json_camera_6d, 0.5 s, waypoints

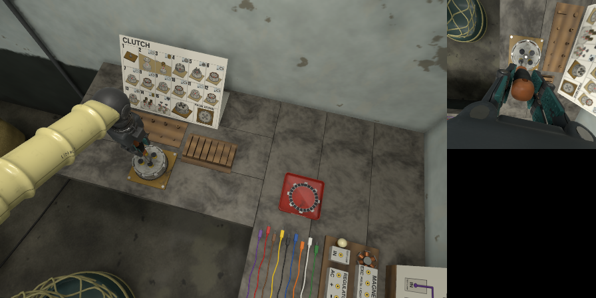R -263 -13 885, -1 38 93, 43 -83 34, 31. Base. Camera 1071, 0 -40 -91
{"arm": {"position": [-0.263, -0.013, 0.885], "rotation": [-0.902, -0.403, 0.157, 0.432, -0.834, 0.342], "gripper": 0.031}, "base": [0.000, 0.000, 0.000]}

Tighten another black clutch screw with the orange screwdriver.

{"arm": {"position": [-0.264, -0.019, 0.880], "rotation": [-0.954, 0.267, -0.137, -0.299, -0.879, 0.372], "gripper": 0.000}, "base": [0.000, 0.000, 0.000]}
